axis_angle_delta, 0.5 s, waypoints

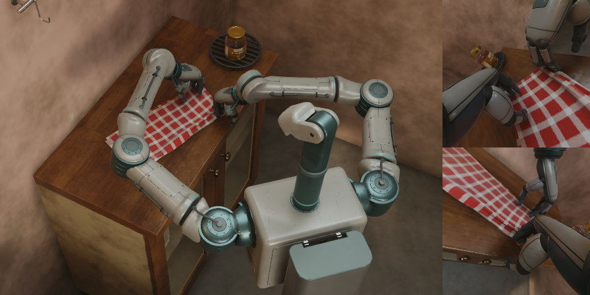R 526 58 918, -6 -3 -100, 89 45 -7, 40, tips 15 20 122, 21 75 123, 4 75 123, -12 76 119, -27 77 107. L 639 134 926, 0 1 -100, -42 91 1, 40, tips 15 -20 122, 21 -75 123, 4 -75 123, -13 -75 119, -28 -77 107. Camera -656 421 2358, 59 -18 -79, -27 -96 1

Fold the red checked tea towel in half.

right position: 0.0 0.0 0.0; gripper: 4.0; thumb: 0.0 0.0 0.0; index: 0.0 0.0 0.0; middle: 0.0 0.0 0.0; ring: 0.0 0.0 0.0; little: 0.0 0.0 0.0
left position: 0.0 0.1 -1.2; rotation: -0.31 -0.84 0.45 0.1; gripper: 4.1; thumb: 0.0 0.0 0.0; index: 0.0 0.0 0.0; middle: -0.1 0.0 0.1; ring: 0.0 0.0 0.0; little: 0.0 0.0 0.0
